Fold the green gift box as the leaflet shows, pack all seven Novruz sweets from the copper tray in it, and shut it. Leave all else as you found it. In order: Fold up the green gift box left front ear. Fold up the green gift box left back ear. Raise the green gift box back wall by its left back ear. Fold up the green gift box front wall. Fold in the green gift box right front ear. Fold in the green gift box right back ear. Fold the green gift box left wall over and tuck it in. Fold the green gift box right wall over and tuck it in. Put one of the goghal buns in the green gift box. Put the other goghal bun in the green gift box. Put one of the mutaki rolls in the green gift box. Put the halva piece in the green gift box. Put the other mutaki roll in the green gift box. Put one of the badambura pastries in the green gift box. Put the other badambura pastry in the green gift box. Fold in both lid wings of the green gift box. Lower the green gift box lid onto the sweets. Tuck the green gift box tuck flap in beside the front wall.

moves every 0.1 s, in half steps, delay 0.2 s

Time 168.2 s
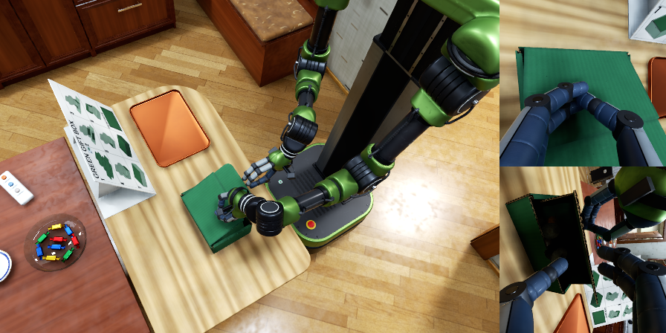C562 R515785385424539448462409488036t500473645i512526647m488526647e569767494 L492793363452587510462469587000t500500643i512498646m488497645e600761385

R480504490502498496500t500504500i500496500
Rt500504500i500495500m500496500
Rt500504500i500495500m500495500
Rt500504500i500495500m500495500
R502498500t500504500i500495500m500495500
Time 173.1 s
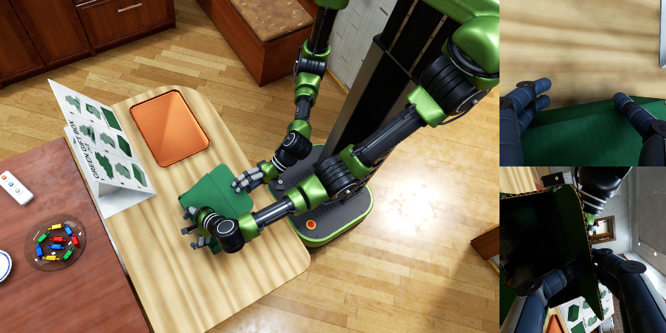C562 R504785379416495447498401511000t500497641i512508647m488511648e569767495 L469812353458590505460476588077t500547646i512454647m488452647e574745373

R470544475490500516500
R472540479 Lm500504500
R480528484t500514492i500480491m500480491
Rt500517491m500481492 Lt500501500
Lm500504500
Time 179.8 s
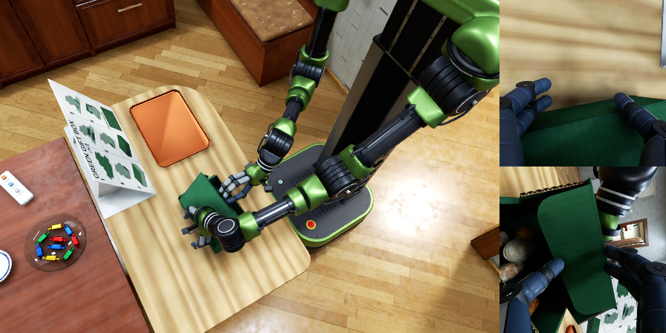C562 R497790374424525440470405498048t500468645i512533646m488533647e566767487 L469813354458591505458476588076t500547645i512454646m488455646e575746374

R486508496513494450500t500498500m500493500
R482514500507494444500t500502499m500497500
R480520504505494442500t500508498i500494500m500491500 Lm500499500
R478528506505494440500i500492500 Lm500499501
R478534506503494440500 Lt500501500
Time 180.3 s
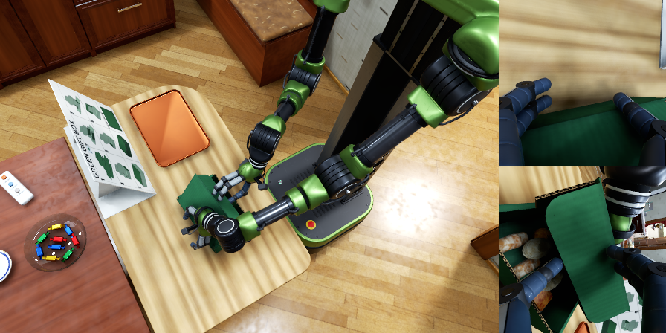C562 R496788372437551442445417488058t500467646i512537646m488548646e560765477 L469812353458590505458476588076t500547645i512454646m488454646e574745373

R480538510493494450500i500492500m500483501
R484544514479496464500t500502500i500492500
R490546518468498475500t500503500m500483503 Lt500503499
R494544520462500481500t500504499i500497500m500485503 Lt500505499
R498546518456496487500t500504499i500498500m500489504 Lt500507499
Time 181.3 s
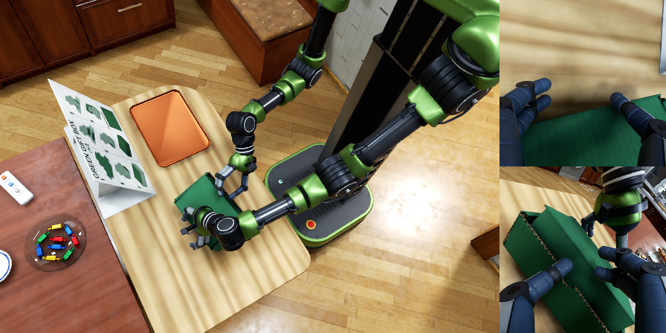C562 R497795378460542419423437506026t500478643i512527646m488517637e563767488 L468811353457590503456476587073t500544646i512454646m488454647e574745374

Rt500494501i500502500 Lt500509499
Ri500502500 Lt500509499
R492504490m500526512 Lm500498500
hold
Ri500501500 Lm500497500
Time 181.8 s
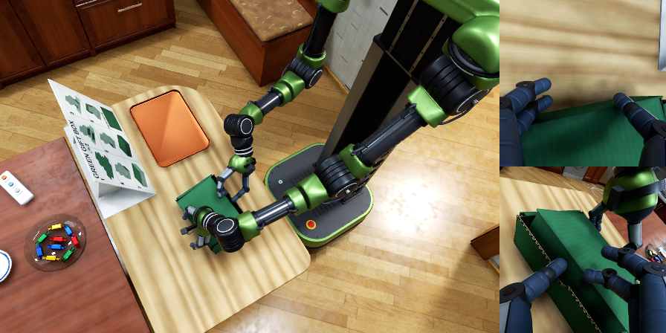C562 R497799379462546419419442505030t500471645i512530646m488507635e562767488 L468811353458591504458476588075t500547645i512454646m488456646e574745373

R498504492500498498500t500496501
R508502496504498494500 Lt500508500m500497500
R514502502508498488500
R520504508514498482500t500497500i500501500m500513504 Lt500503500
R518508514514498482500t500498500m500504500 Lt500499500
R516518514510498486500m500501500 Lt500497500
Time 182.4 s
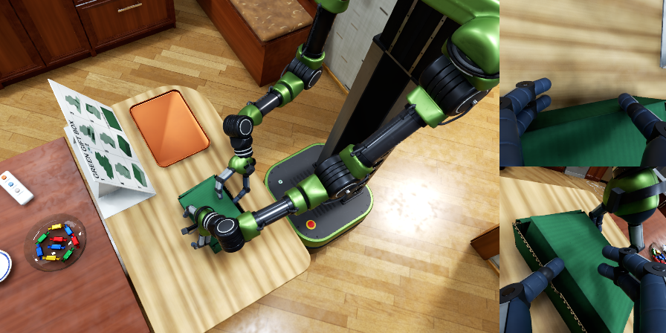C562 R498800378464549420417445503045t500468646i512532646m488529646e562767487 L469813353459591505458476588083t500553645i512454646m488453646e574746374

R510528510506500492500 Lt500496501
R506536506 Lt500496501m500501500
R504544506 Lt500495501
R500554506t500496501
R496556508t500492502 Lt500496500m500501500
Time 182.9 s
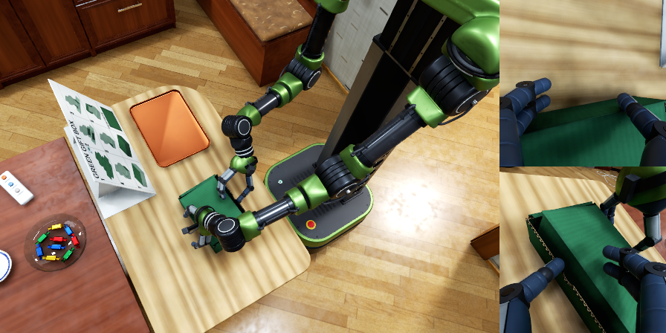C562 R501803380470556423412453500045t500470645i512532646m488533647e561766486 L469812354458591505458476588081t500551645i512454646m488453646e575746374

R494554508t500488503 Lm500501500
Rt500483504
Rt500479505 Lt500498500
Rt500476505 Lt500498500
Rt500474505
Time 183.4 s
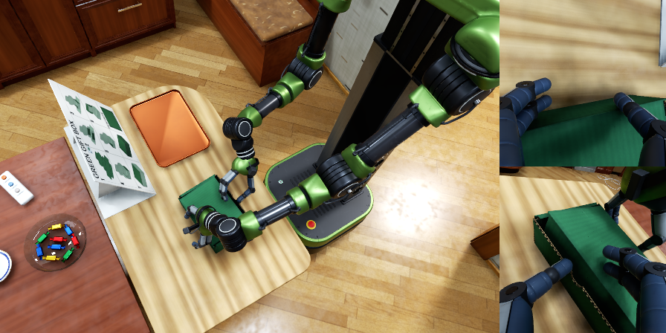C562 R503804379471554421411454500036t500479641i512532646m488533647e561766486 L470812354458590505459476588076t500547646i512454646m488454647e574745374

R490544510t500471505
R490522508516502498500t500469505
R492500506522502490500t500466505 L498504500
R496490502524502486500t500467504
R504490496522502486500t500468501i500502500m500502500
R518504496512500494500t500464496i500511500m500510500
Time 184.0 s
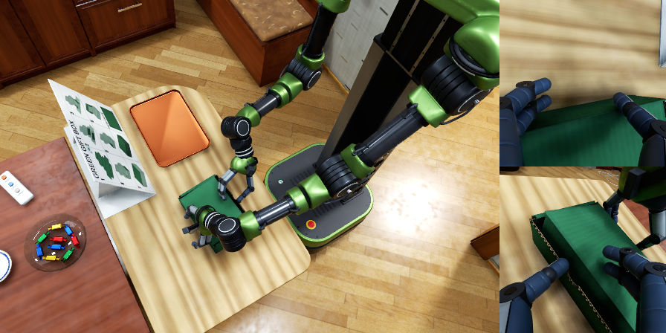C562 R501803380472558424410457500043t500472645i512532646m488533647e559766485 L469812354458591505459476588075t500546646i512454646m488454647e574745374

R526508498502500502500t500495498i500512500m500511500 Lt500501499
R526522506496500508500t500510499 Lt500501500
R518530506494500508500t500517501i500504500
R508532506494500506500t500512500 Lt500501500
R504530504t500506500
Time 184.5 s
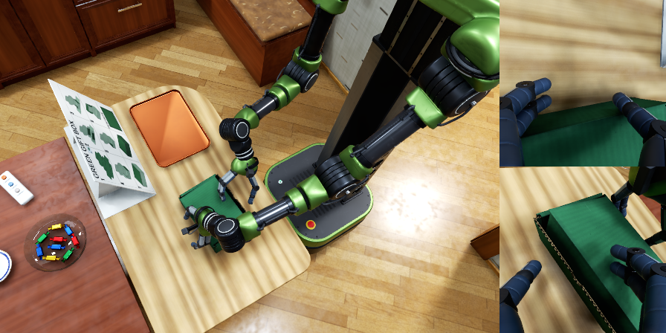C562 R504804379475565429408461497082t500443645i512543646m488542647e559766484 L469813353458591505458476588075t500546645i512454646m488454647e575746374

R502524504
R502518502
hold
hold
Rm500497500
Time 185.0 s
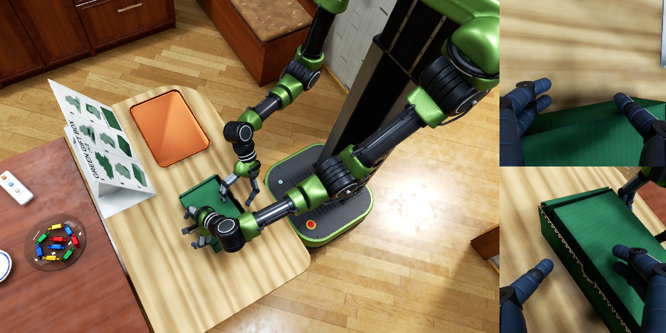C562 R505810380473563427409459498073t500455645i512544646m488545646e561766486 L469813353458591505458476588076t500547645i512454646m488454647e575746374

hold
hold
R502490506m500496501 L496476490
R506476510m500496501 L494450478
R512454520 L503410464
R521436532m500499500 L523388458
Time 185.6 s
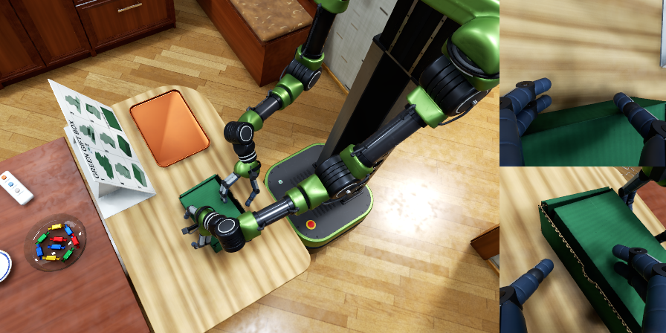C562 R505810380473563427409458498073t500455645i512544646m488546646e561766486 L469812353458591505458476588076t500547645i512454646m488454647e575746374

R527422554m500501500 L543384453496498502500
R529416573500502500500t500499500i500501500m500503500 L557398451494496504500t500501500m500499500
R519418580500510494500 L575418453490492508500
R507428580500520488500t500498500i500502500m500503500 L587432458488490510500i500499500
R491438578500530480500 L605442468486490510500
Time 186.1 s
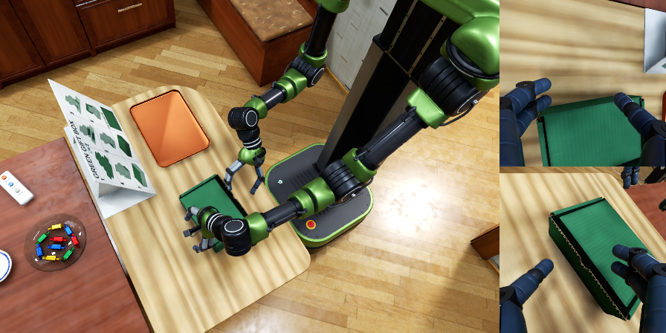C562 R509797388473563427409459498071t500455645i512544646m488543647e566767492 L474791344457590503458477588076t500547645i512454646m488454647e579748372

R481446580500538476500t500498500i500503500m500502500 L622446476484490512500t500501500m500499500
R470452585501542472500i500502500 L642454485484488512500i500499500
R462456589501542472500t500498500i500503500m500502500 L660464493484488512500t500501500i500498500m500499500
R454460593499542472500i500502500 L676476499484488512500t500501500m500499500
R450468593500540474500 L678484501484490510500i500499500
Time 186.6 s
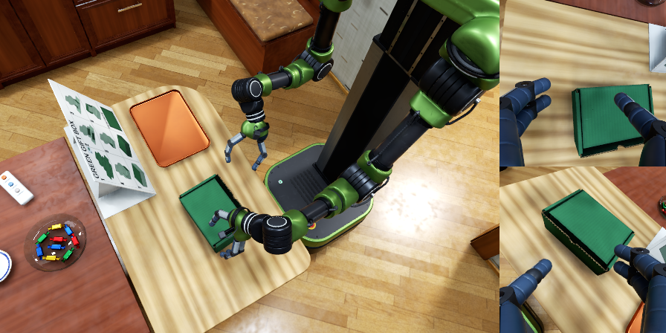C562 R507784405467567433406472518076t500453645i512546646m488546647e573767498 L496778337450586491453482586078t500548645i512453646m488453647e597759378

R463480569500530482500 L630492504488492508500
R479490536 L570496503494496504500
hold
hold
hold
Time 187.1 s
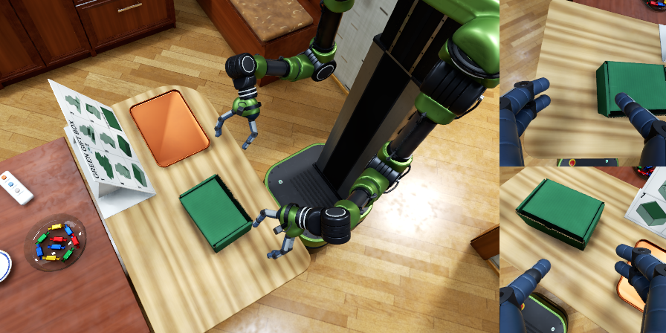C562 R499778422464573442410487541079t500451645i512548646m488547647e575767498 L526775336444580479449486585080t500549645i512452646m488452647e619766392

R502498502 L502500502
hold
hold
R502498504 L504500502
L502500502
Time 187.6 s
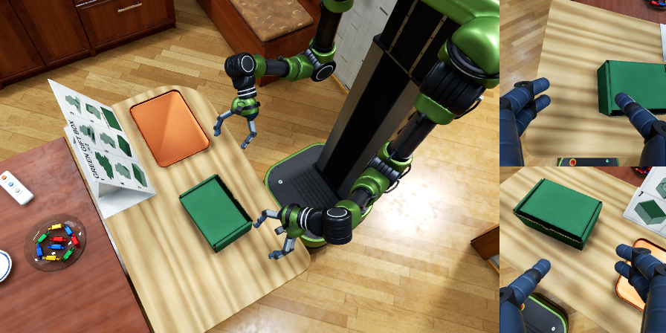C562 R498778422463573442410487541079t500451645i512548646m488547647e575767498 L526775336444580479448486585080t500549645i512452646m488452647e619766392

hold
hold
hold
hold
hold
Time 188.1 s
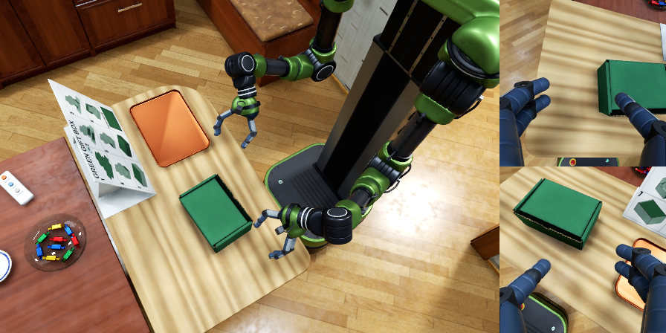C562 R499778422463573442410487541079t500451645i512548646m488547647e575767498 L526775336444581479448486585080t500549645i512452646m488452647e619766392

hold
hold
hold
hold
hold
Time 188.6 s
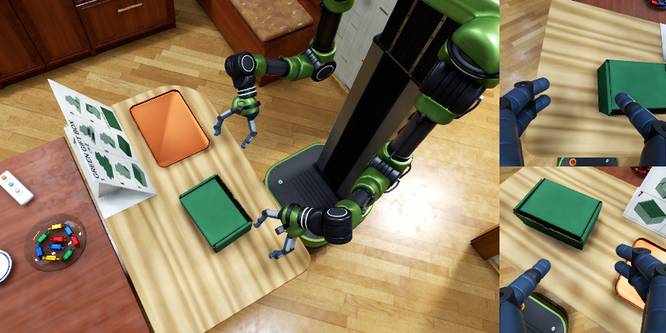C562 R499778422463573442410487541079t500451645i512548646m488547647e575767498 L526775336444581479448486585080t500549645i512452646m488452647e619766392

done
